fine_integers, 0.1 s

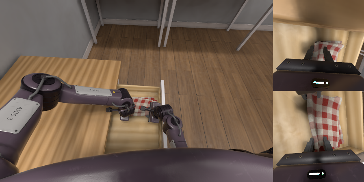R 431 -112 727, 38 25 -89, 92 -21 34, 34. L 455 35 727, 36 9 -93, 92 -18 34, 34. Base. Head -6 57. Camera 124 -7 1477, 54 -5 -84, -10 -100 0
43144,-11167,72725,22915,19314,7207,3373,45507,3492,72690,22338,18985,5013,3392,0,0,0,-988,9986

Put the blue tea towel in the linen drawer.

42684,-11132,72758,22911,19316,7216,3373,45050,3525,72711,22339,18981,5023,3392,9,-8,-5,-980,9984
